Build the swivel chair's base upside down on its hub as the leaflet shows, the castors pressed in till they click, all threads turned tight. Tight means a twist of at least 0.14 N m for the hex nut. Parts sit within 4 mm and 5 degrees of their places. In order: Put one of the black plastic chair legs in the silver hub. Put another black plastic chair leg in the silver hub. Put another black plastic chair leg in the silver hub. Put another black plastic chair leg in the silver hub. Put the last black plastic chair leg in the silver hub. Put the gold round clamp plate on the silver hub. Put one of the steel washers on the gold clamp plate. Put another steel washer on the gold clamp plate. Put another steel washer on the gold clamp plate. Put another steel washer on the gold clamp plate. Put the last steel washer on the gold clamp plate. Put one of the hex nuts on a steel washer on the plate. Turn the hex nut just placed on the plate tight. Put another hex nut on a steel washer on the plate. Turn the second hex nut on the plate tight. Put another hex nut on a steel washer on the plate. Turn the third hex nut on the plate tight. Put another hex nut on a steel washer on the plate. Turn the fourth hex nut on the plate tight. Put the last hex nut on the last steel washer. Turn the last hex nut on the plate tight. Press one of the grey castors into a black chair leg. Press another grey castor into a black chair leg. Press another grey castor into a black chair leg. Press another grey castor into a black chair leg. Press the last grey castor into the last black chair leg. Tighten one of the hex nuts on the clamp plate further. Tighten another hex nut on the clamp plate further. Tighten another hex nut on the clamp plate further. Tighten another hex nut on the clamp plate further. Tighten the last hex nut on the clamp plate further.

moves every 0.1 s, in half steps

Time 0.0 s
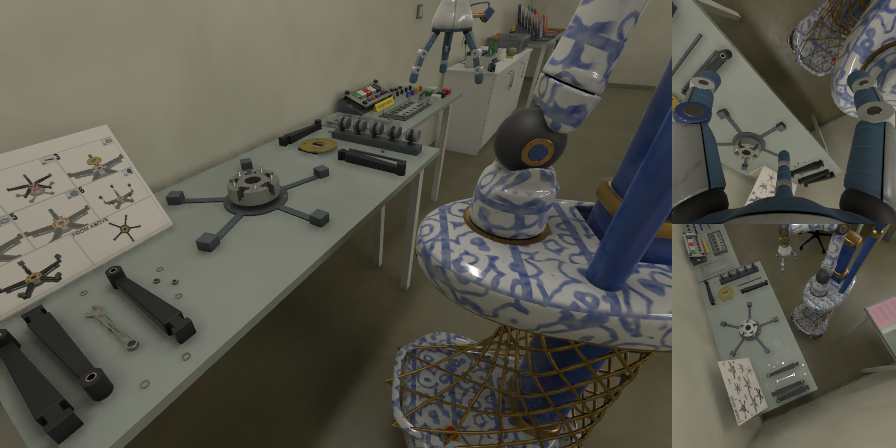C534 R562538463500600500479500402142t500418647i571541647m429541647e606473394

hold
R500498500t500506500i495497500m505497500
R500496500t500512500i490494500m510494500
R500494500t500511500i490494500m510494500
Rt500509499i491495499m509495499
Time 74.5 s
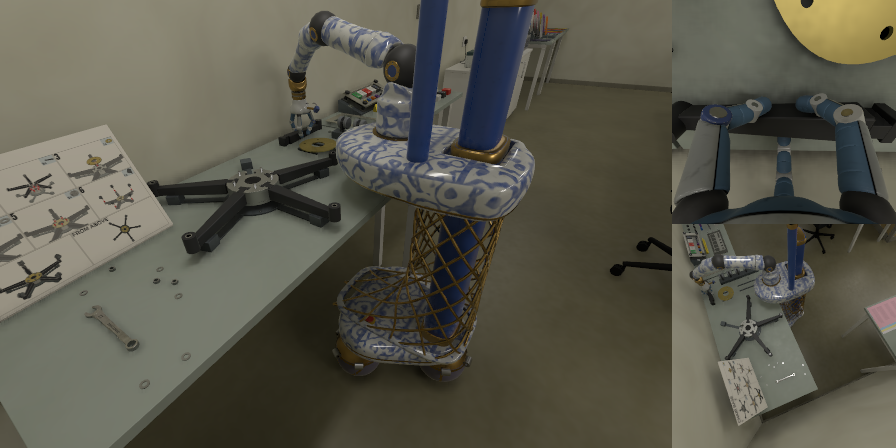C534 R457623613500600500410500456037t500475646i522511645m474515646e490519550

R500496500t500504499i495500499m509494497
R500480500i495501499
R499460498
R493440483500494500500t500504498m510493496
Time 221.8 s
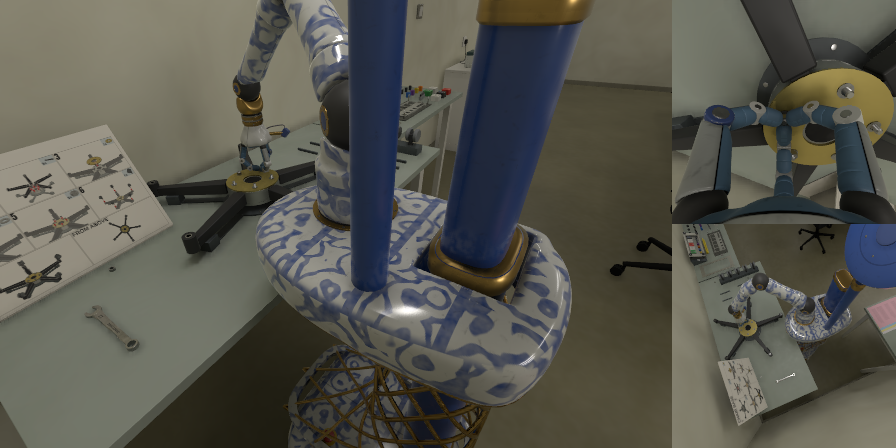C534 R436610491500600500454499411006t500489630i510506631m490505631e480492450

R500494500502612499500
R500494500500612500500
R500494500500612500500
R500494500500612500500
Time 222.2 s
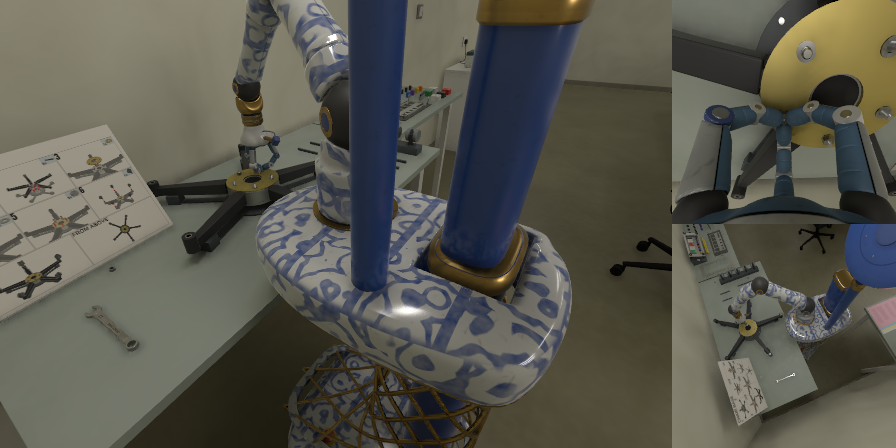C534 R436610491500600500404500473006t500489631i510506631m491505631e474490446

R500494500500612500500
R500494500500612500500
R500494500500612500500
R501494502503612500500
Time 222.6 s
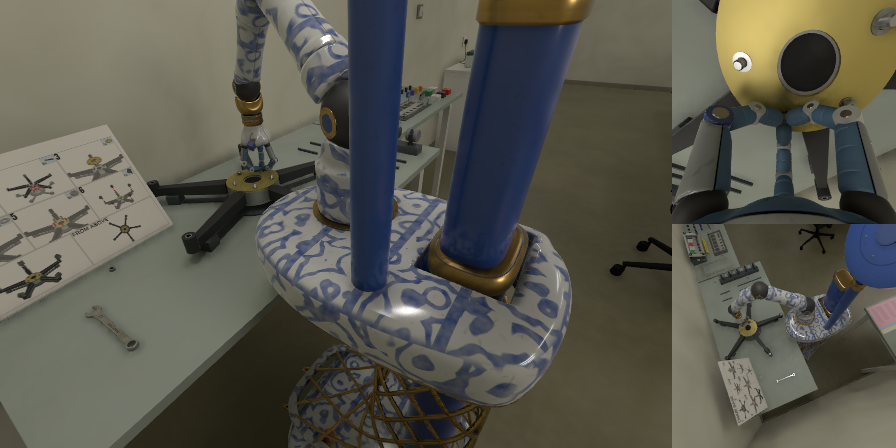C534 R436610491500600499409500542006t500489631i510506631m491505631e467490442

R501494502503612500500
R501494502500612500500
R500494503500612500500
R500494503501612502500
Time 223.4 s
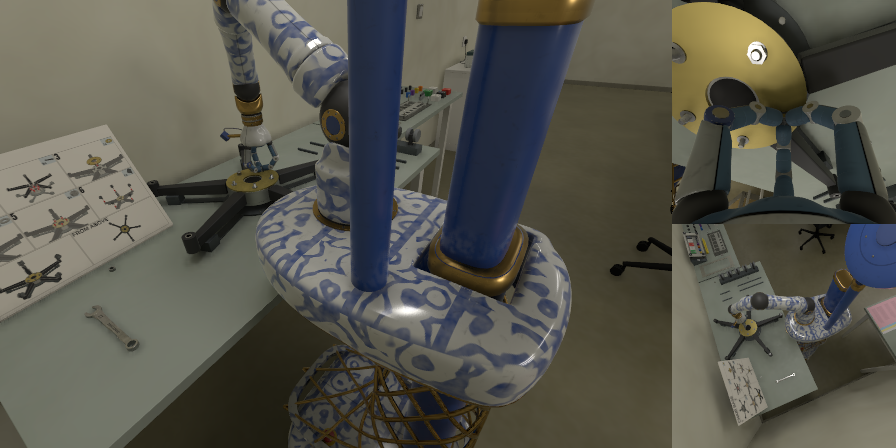C534 R436610490500600499557501583006t500489631i509506631m490505631e455492433

R501492502503612500500
R501492502500614500500
R501492502500612500500
R501492502500612500500
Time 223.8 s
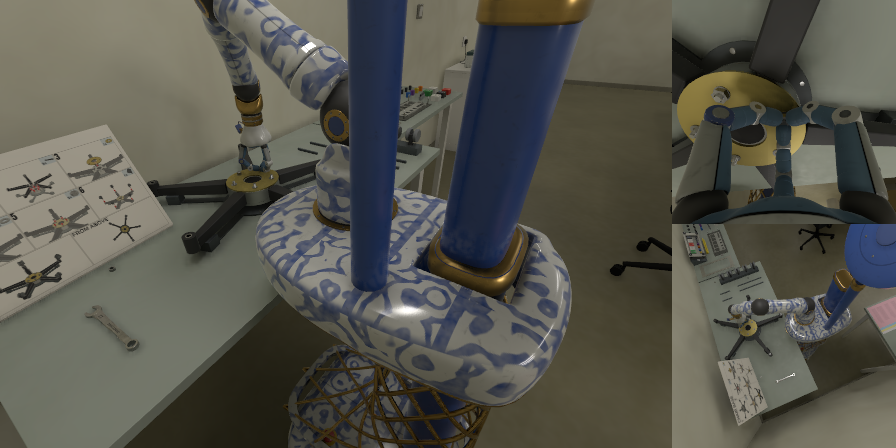C534 R436610490500600500597500525006t500489631i509506631m490505631e449495429

R501492502500612500500
R502492503502612499500
R500492503502612499500t500520481i475484470m527485470
R501492502501612502500
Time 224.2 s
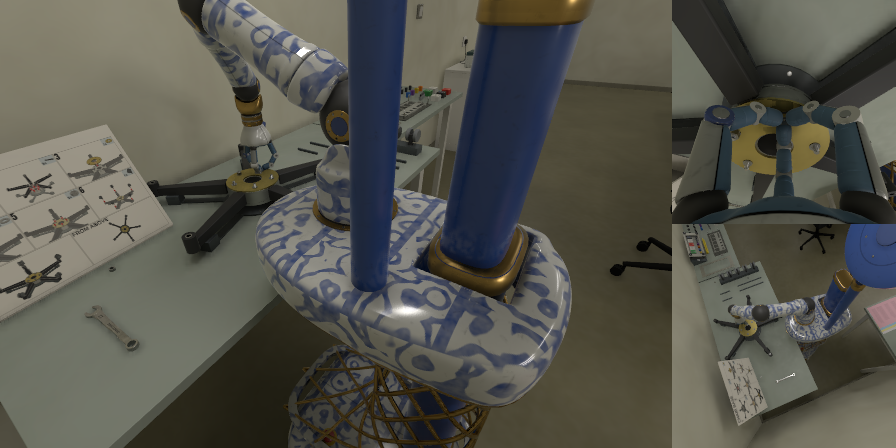C534 R436611490500600500579500438006t500490631i509506631m490505631e443499425

R501490502501612502500
R501490502500612500500
R500490503500590500500t500511492i485490487m516491487
R500490503500550500500t500500499i499500500m501499500
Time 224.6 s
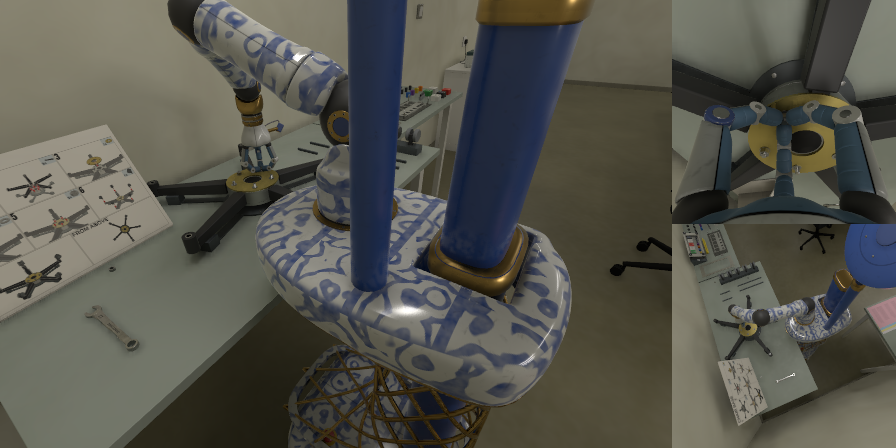C534 R436610490499600500520500402006t500489632i510506632m491506632e439503422

R502492503500494500500t500499500i500501500m499500500
R502494503499436498500t500499499i500500499m499500499
R503500500500400497500t500497500i500500498m499500498
R502502499500388497500t500496500i502500499m499501499
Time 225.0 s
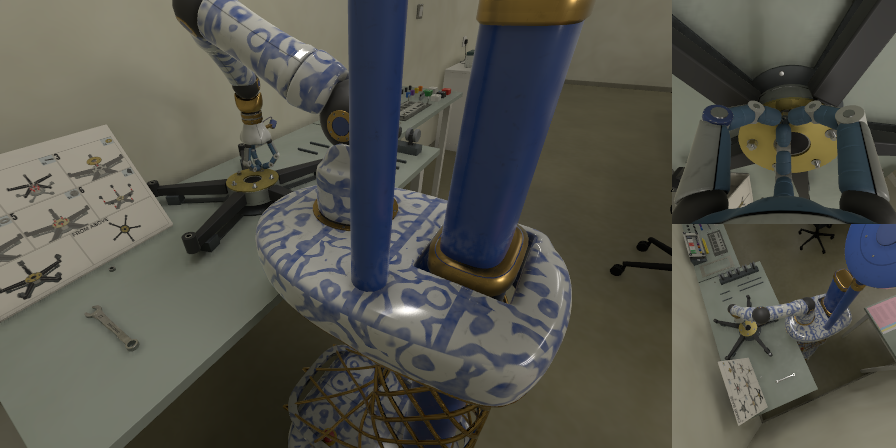C534 R436609491500600500563500422011t500487631i511507632m488506632e441500423

R502502499499386498500t500495501i504502500m497503500
R502502499499386498500i504502501m496503500e522484517
R502500499500388500500t500497501m496503500
R502500499500388500500m499501501
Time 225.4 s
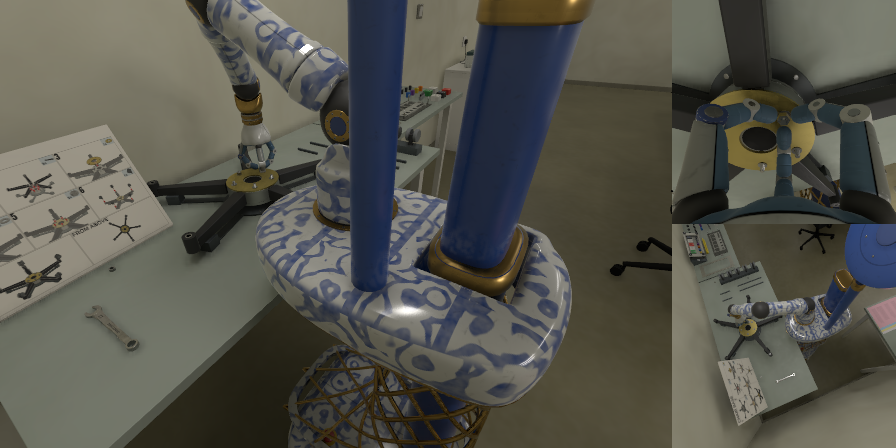C534 R436609491500600500600500493020t500483632i515509632m484509632e446496427

R501500502499388498500
R500500500499386498500m501499500
R499498498500386500500
R502498499500388500500
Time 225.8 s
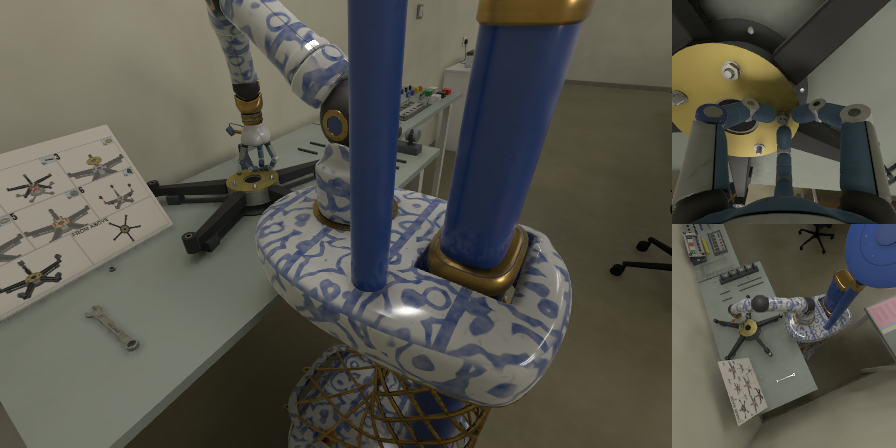C534 R436609491500600501573500569020t500482632i515509632m484509632e452493431

R500500500499388498500
R500500500499388498500
R500500500497388500500
R500498500498388501500
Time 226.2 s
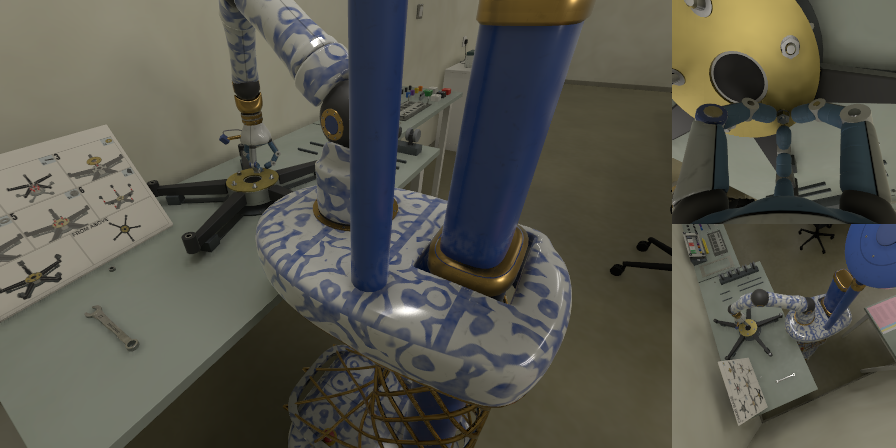C534 R436610491500600500499500600020t500482632i515509632m484509632e458491435

R500500500500388500500
R500500500500386500500
R500500500499386498500
R500500500499388498500
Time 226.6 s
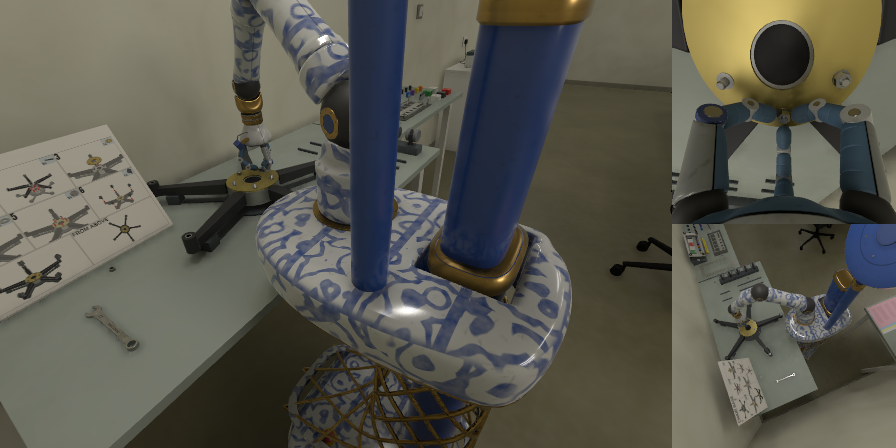C534 R436610491500600500426500567020t500482632i515509632m484509632e465490440

R500500497500388500500
R502500499500388500500
R500498500499388498500
R500500500499388498500
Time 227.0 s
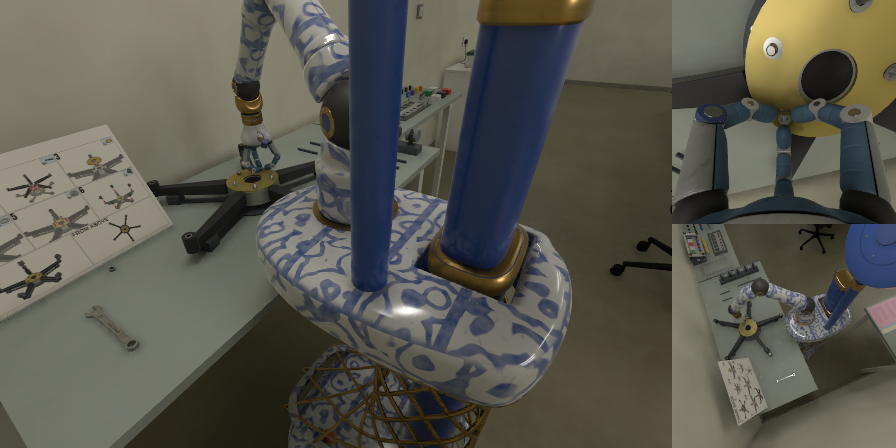C534 R436609491500600500400500502020t500482632i515509632m484509632e471490444

R500500500500388500500
R500500500498388501500
R500500500499388498500
R500500500499386498500
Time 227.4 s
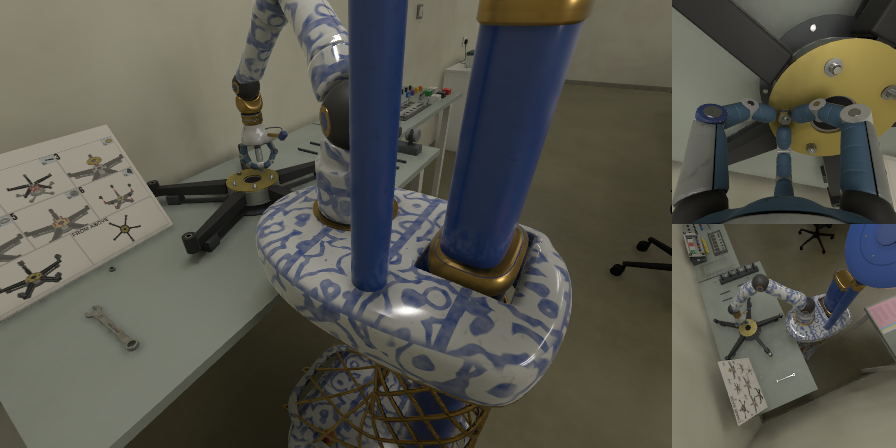C534 R436609491500600500438500422020t500482632i515509632m484509632e478491448

R500500497500388500500
R499500498498388501500
R500500500500386500500e526510516
R500500500500388500500
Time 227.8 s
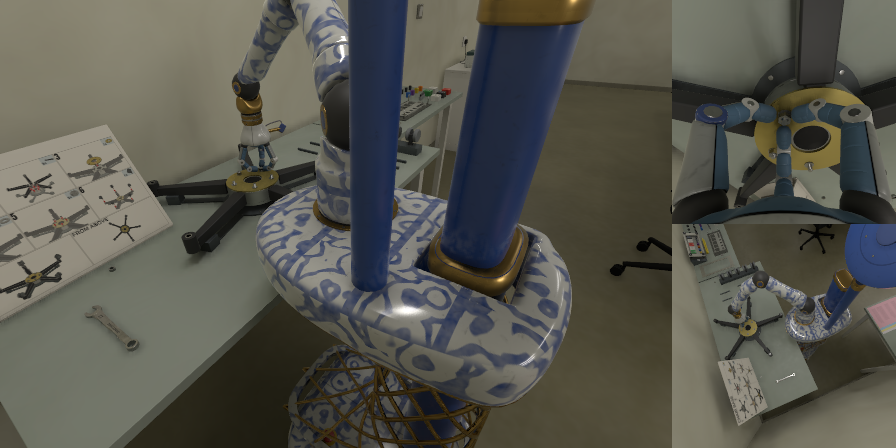C534 R436609491500600500515500401020t500482632i515509632m484509632e484493452

R500500497500388500500
R500500500500388500500
R500502500499412498500
R500500500500456500500
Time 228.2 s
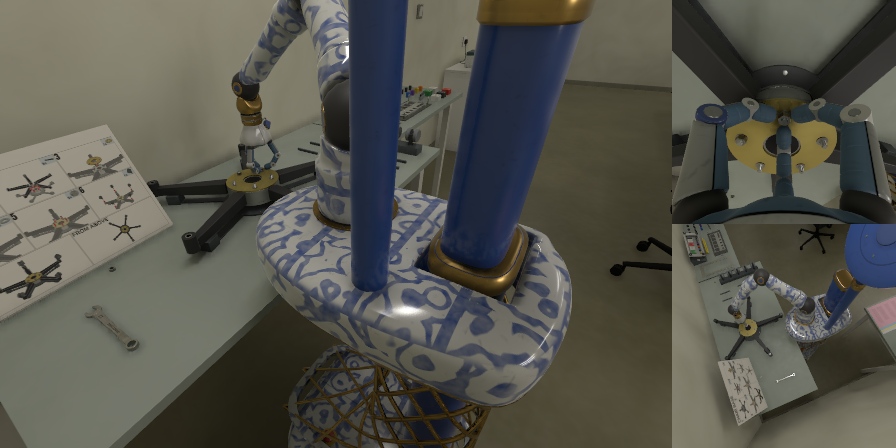C534 R436610491500600500575500434020t500482632i515509632m484509632e489496455

hold
hold
hold
hold
Rt500503500i498498500m502499500
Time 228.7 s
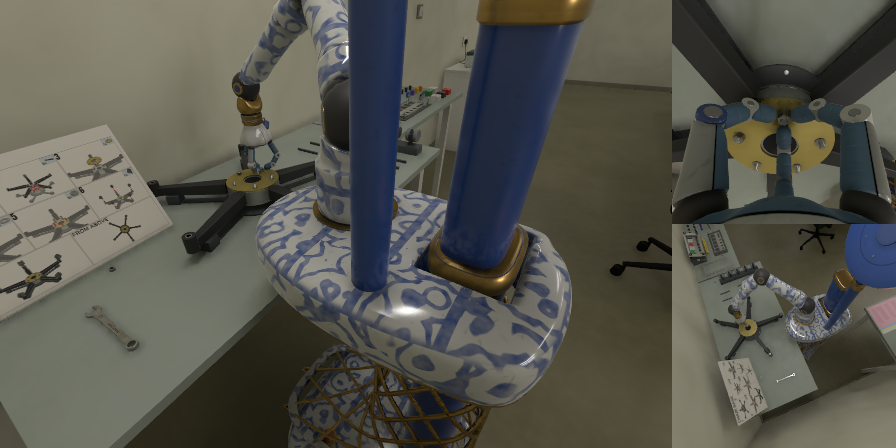C534 R436609491500600500576500435019t500482632i515509632m485509632e490496455

Rt500505500i496497500m504498500
R501500502m504498500
Rt500504500i496498500m504498500
R500500500t500499500i501500500m502499500
Rt500508494i488493491m512493491
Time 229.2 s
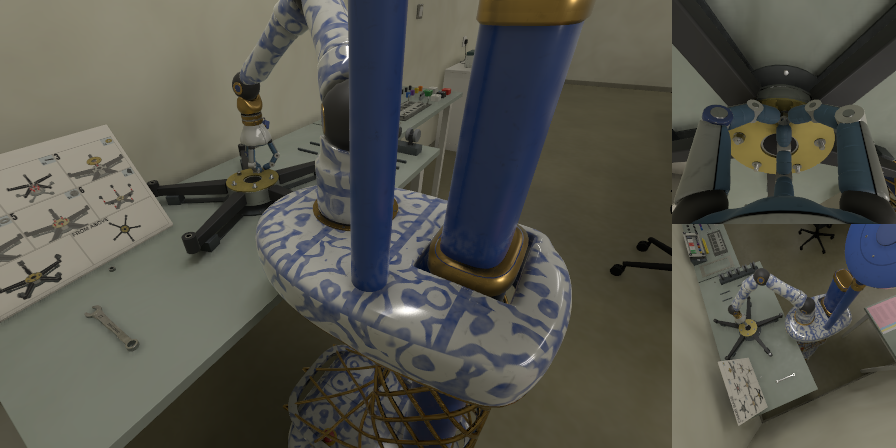C534 R436609491500600500576500435012t500486632i512507633m488507633e490496455

Rt500517486i478487478m522487478
Rt500520484i475485473m525486473
R500500500500506500500
R501500502500544500500i474485473
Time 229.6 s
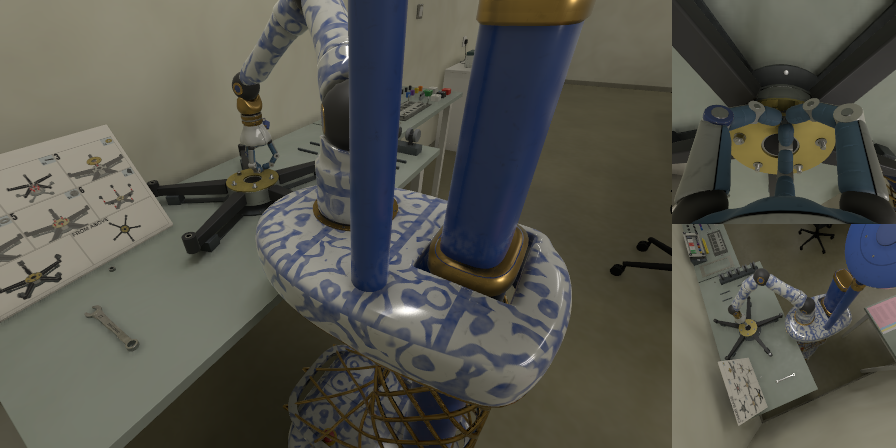C534 R436610491500600500572500431008t500488631i512504632m491508631e490496455

R501500502500586500500t500520483i472487471m524483471
R501500502500608500500t500521482i471487469m525482469
R501500502500614500500
R501498502500612500500
